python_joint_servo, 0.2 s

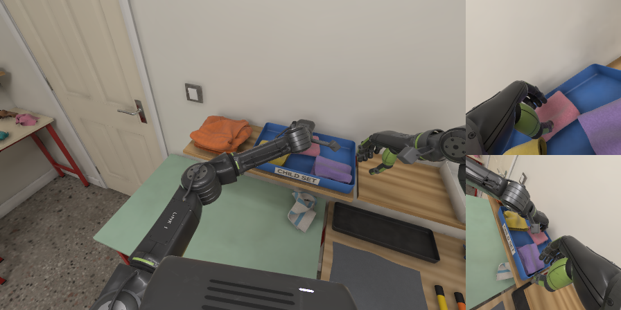R joints 101 40 -61 79 91 -80 2, 575 -168 498, 13 11 -99, 75 64 17, 27, tips 15 26 124, 21 68 125, 4 68 125, -13 69 122, -28 71 109. L joints 95 5 -81 53 39 -58 58, 748 5 399, 44 -4 -90, -90 0 -44, 38, tips 15 -20 124, 21 -73 125, 4 -73 125, -13 -74 122, -28 -75 109. Torso joints 445. Base. Camera 29 4 923, 69 28 -67, 38 -93 0
right.servo_j([1.758, 0.697, -1.068, 1.386, 1.582, -1.388, 0.027])
right.gripper.move(0.027)
right.move_thumb(0.015, 0.026, 0.124)
right.move_index(0.021, 0.068, 0.125)
right.move_middle(0.004, 0.068, 0.125)
right.move_ring(-0.013, 0.069, 0.122)
right.move_little(-0.028, 0.071, 0.109)
left.servo_j([1.661, 0.088, -1.408, 0.918, 0.681, -1.017, 1.018])
left.gripper.move(0.038)
left.move_thumb(0.015, -0.020, 0.124)
left.move_index(0.021, -0.073, 0.125)
left.move_middle(0.004, -0.073, 0.125)
left.move_ring(-0.013, -0.074, 0.122)
left.move_little(-0.028, -0.075, 0.109)
torso.move(0.445)
base.move(0.000, 0.000, 0.000)

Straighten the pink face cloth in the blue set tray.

right.move_thumb(0.015, 0.025, 0.125)
right.move_ring(-0.013, 0.070, 0.122)
right.move_little(-0.027, 0.071, 0.109)
left.servo_j([1.641, 0.123, -1.414, 0.998, 0.655, -1.043, 1.059])
left.move_ring(-0.012, -0.074, 0.122)
